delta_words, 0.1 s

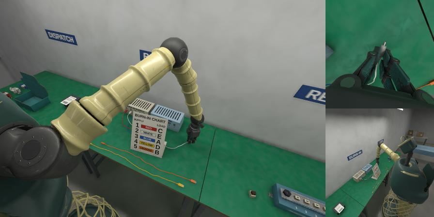R 250 874 665, 0 100 0, 21 0 -98, 10. Base. Camera 945, 3 65 76, 100 -5 0

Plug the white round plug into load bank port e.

R left 15 up 1 away 11 ccw 9 close 10 B500500500
